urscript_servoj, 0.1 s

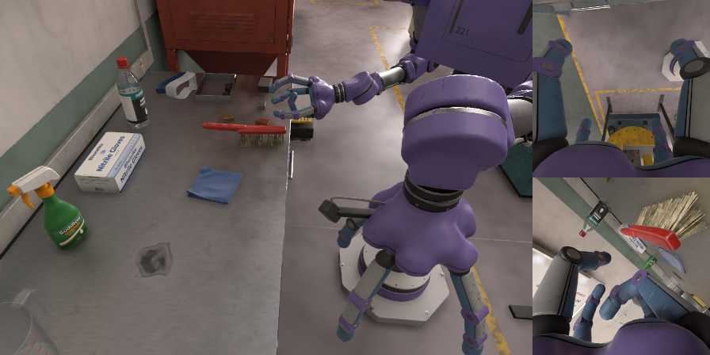R joints -40 -2 136 -54 -48 -10, 426 -418 139, 76 -61 -21, 63 78 0, 55, tips 0 -37 179, -26 0 113, 0 37 179, -60 0 179. L joints 74 -6 34 48 -141 141, 787 200 252, -2 8 -100, -13 -99 -8, 195, tips 0 110 179, 110 0 179, 0 -110 179, -110 0 179. Camera 1112 256 702, -51 -54 -67, -73 68 1
servoj([-0.7034, -0.0387, 2.3655, -0.9458, -0.8314, -0.1762]) # right
rq_move(183) # right
set_thumb([0.000, -0.037, 0.179]) # right
set_index([-0.026, 0.000, 0.113]) # right
set_middle([0.000, 0.037, 0.179]) # right
set_ring([-0.060, 0.000, 0.179]) # right
servoj([1.2930, -0.1108, 0.5900, 0.8399, -2.4596, 2.4687]) # left
rq_move(0) # left
set_thumb([0.000, 0.110, 0.179]) # left
set_index([0.110, 0.000, 0.179]) # left
set_middle([0.000, -0.110, 0.179]) # left
set_ring([-0.110, 0.000, 0.179]) # left

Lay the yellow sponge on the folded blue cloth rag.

servoj([-0.7050, -0.0426, 2.3332, -0.9885, -0.8137, -0.1355]) # right
set_thumb([0.000, -0.038, 0.179]) # right
set_index([-0.026, 0.000, 0.114]) # right
set_ring([-0.059, 0.000, 0.179]) # right
